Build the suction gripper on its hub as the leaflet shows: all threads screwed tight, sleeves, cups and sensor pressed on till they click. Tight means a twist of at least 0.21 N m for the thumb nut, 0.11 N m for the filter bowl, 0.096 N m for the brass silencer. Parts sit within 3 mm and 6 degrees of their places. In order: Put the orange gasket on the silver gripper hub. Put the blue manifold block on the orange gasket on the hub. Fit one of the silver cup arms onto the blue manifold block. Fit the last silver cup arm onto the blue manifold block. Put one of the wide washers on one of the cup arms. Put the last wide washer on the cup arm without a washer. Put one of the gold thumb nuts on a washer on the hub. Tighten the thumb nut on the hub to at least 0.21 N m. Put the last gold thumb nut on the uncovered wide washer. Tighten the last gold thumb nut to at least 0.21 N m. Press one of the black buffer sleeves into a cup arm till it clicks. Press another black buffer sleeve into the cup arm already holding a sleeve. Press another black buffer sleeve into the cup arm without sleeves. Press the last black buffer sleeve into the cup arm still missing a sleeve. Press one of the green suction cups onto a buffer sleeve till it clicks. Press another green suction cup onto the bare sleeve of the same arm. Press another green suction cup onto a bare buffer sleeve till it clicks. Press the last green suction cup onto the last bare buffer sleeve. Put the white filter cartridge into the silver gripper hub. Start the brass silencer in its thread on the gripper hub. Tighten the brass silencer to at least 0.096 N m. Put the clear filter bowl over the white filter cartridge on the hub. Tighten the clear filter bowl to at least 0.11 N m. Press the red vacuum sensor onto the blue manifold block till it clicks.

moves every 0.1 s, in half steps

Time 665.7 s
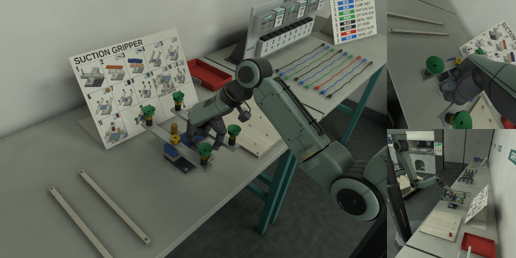C538 R514649415513599504402512514020t520529648i520584650m508552589r487549579e590619352

R501498497498424501500i500499500
R502500499498436501500t500504500i501495500
R500500500498454501500t500507500i501492500
R498500501499498498500t500510500i501492500
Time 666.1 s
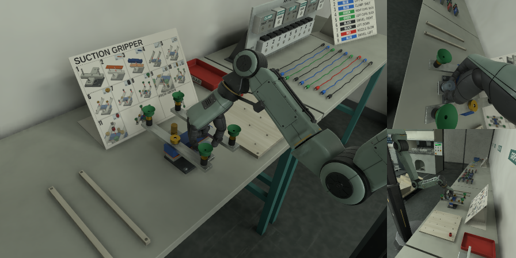C538 R514649415510599508404512474015t520532648i520580650m508552589r487549579e586616359

R500500500499546498500t500499500i500498499
R500498500500572500500t500503499i500495498m500500499r500500499
R500500500500578500500t501508497i501491497m500500496r500500496
R501500502500576500500t501511497i501489497
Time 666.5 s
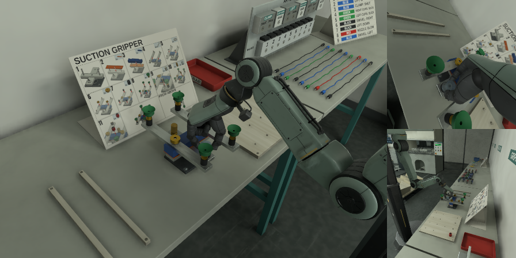C538 R514649415513599501404513526013t519533648i520579650m508552587r487549577e589618352

R501498502503574501500m500500496r500500496
R501498502503574501500i502488497m500500496r500500497
R501498502502572499500m500500496r500500497
R501498502502572499500m500500496r500500497
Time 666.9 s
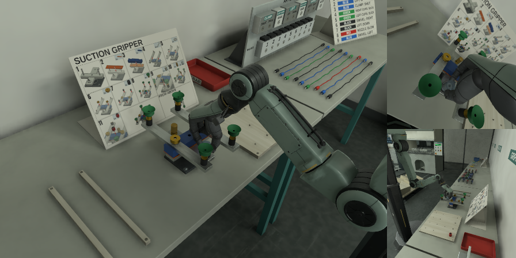C538 R514649416512599495428512568013t519534648i521579650m508552583r487549573e591620347

R501498502500572500500m500500496r500501497
R502498499500572500500
R502498499499574498500m500500497r500501497
R502498499499576498500
